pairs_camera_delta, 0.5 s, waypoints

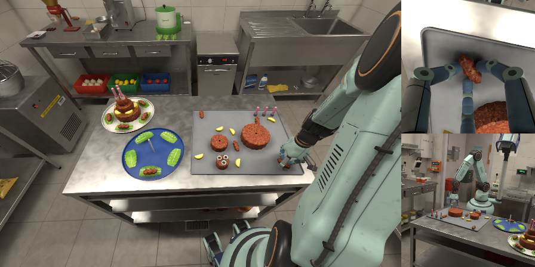R 372 124 688, 0 62 78, -95 -26 20, 25, tips 0 -20 146, 20 11 146, -17 9 146. Base. Head -20 52. Camera 1497, 0 -62 -78

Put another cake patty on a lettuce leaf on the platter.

position x=-35 y=-31 z=-23 rotation rx=+0.0 ry=-0.6 rz=-1.1 grip=-15 thumb thumb_x=+0 thumb_y=+2 thumb_z=+0 index index_x=-4 index_y=-2 index_z=-2 middle middle_x=+3 middle_y=-1 middle_z=-1 | base forward=+0 left=+0 turn_left=+0.0
